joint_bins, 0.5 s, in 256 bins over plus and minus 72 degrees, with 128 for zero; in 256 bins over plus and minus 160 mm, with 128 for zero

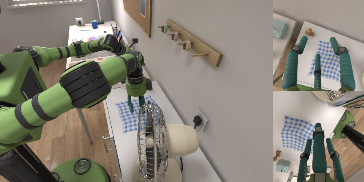R joints 119 11 -123 83 -63 76 -86, 511 -68 215, 3 -15 -99, -57 -82 11, 47. L joints 66 45 -54 109 41 -92 -83, 604 238 248, 67 12 -74, 59 -68 43, 62. Torso joints 736. Camera 373 -543 739, 20 74 -65, 96 -28 -2

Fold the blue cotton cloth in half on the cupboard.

110 114 122 106 123 125 145 117 122 119 127 106 145 121 130 155 128
